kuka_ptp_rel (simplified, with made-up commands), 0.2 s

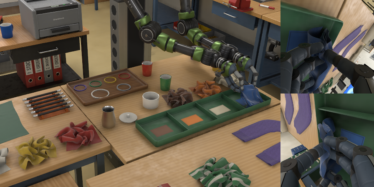R joints -36 28 54 -104 -29 -72, 732 133 84, 75 12 -65, -65 -6 -76, 0, tips 0 -8 145, 12 4 146, -12 4 147. L joints -1 9 82 -69 -10 -95, 733 222 84, 75 -6 -66, 64 29 71, 0, tips 0 3 144, 12 -14 144, -12 -9 147. Torso joints 636. Base. Camera 1861 -1159 1003, -73 46 -50, 52 85 1

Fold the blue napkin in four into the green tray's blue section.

R: PTP_REL {A1 -0.69, A2 -1.57, A3 1.29, A4 -0.03, A5 -0.73, A6 0.17}
R: GRIP(0.2)
L: PTP_REL {A1 -0.01, A2 -1.75, A3 0.68, A4 -8.35, A5 0.26, A6 8.34}
